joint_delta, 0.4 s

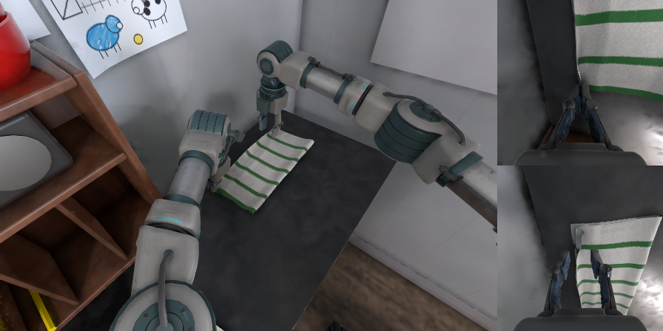R joints 109 18 -82 31 84 -94 -87, 738 -268 870, 9 2 -100, -98 -17 -9, 36. L joints 115 -4 -104 45 -82 81 -32, 693 -26 852, 22 4 -98, -96 -16 -22, 2. Torso joints 180. Camera 320 113 1358, 54 -37 -76, -64 -77 -8

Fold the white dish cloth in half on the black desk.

R484503501510492520507500 L500500500500500500500501
